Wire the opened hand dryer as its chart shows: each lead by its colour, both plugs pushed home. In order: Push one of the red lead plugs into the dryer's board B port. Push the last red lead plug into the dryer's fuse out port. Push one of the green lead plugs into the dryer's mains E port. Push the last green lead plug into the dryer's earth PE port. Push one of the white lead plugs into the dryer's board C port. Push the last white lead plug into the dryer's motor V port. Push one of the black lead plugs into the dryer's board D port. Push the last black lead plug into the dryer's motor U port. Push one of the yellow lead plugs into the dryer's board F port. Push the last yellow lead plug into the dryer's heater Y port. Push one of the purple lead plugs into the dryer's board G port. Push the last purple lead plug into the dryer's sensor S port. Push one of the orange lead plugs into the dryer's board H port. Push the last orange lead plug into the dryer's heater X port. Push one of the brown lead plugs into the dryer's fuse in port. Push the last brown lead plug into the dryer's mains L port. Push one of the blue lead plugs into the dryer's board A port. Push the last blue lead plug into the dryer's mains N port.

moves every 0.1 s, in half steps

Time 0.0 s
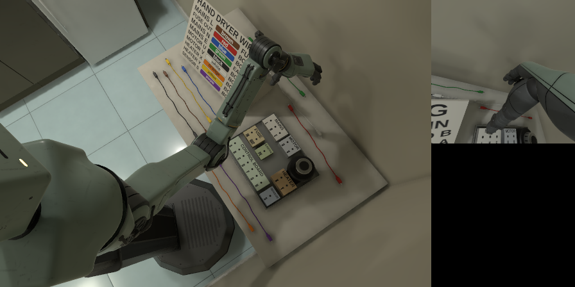C573 R547731376500600500598500520115t519487648i527625649m505626650r484626645e474720308

hold
Rm500498500
Ri497500500m500477498r500488501
Ri495500500m501448482r500451492
Ri493500499m502435455r502429465
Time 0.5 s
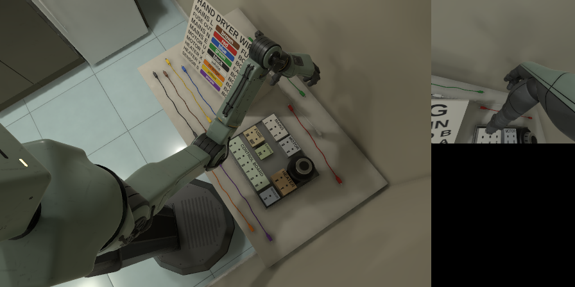C573 R547731376500600500598500520100t519487648i524625649m506587641r483594644e474720308

Rm502452449r503438437
Rm502478463r503470443
Rm501495485
Rm501498492r500500491
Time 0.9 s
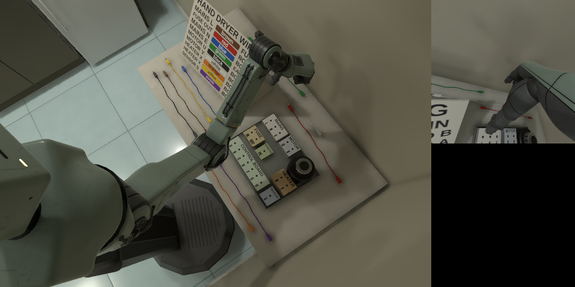C573 R547731376500600500598500520081t520487647i520621650m508553595r486548581e474720308

Ri499500500m500500494r500500498
R500502493500496496500t500503501i500497500
R503504482498492489500t500507501i500494500m500500498
R503504467498488485500t500510501i500491500
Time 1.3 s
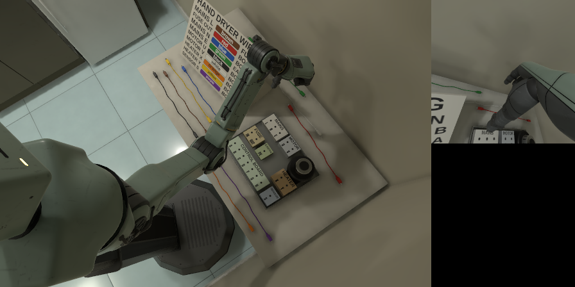C573 R548732374505600499597495524073t520492649i520615650m508553590r486548580e473722306

R503504451497484480500t500511501i500491500
R504500430499484475500t500511500i500490500
R507490409501488471500t500511500i500489500
R510482398500490469500t500510500i500489500
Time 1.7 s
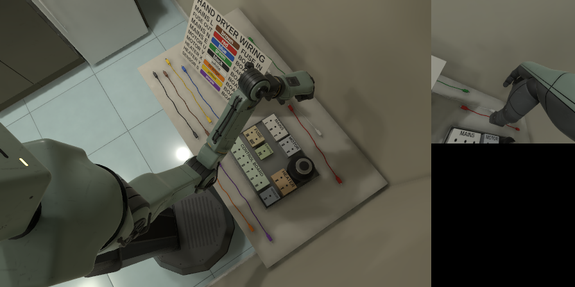C573 R550730357525597500591476534053t520506649i520602650m508553590r486548580e465731292

R512476397498492471500t500510500i500489500
R517468398497496472500t500510500i500489500
R524460398497500472500t500509500i500489500
R530450404497504472500t500509500i500489500
